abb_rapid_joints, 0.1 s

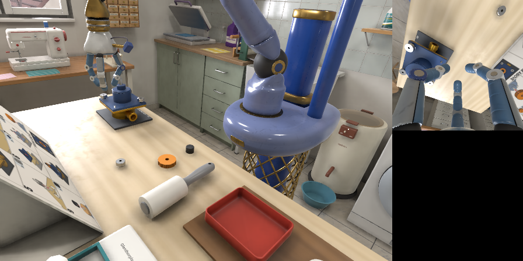R joints 27 35 -2 73 2 72 -29, 539 -254 174, 0 0 -100, 100 0 0, 35, tips 0 -26 147, 22 13 147, -22 13 146. Torso joints 558. Base. Camera 801 448 410, -60 -64 -48, -75 65 6
MoveAbsJ [26.7,35.0,-2.2,73.3,1.6,71.6,-28.8], vmax, fine, tool0;
g_MoveTo 35.3;
Set_thumb [0.0,-25.7,146.6];
Set_index [22.3,12.7,146.9];
Set_middle [-22.0,12.9,146.2];
Set_torso [557.7];
Set_base [0.0,0.0,0.0];

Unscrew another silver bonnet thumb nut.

MoveAbsJ [30.9,37.0,-2.9,69.0,2.1,74.0,-32.6], vmax, fine, tool0;
Set_thumb [0.0,-25.8,146.5];
Set_index [22.4,12.8,146.9];
Set_middle [-21.8,12.9,146.2];
Set_base [0.0,0.1,0.0];
